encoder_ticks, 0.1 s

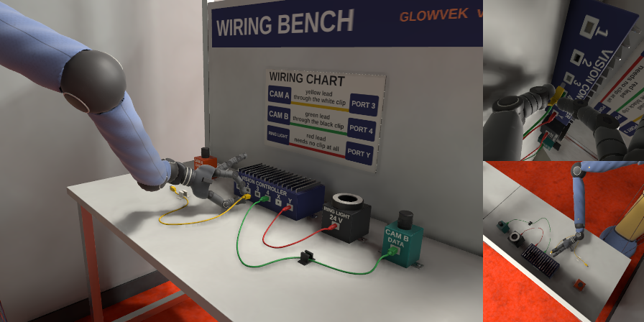R joints 54 53 -105 90 38 -58 63, 884 -503 56, 84 -39 -37, 47 20 86, 66, tips 0 -25 181, 15 127 155, -15 1 169. Torso joints 929. Base. Camera 88 -1428 518, 63 73 -28, 76 -65 1
2664,2656,855,3075,2478,1383,2761,66,0,-25,181,15,127,155,-15,1,169,929,0,0,2048

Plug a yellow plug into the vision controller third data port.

2678,2610,815,3024,2554,1338,2700,51,0,-18,178,15,127,155,-15,-9,164,929,0,0,2048
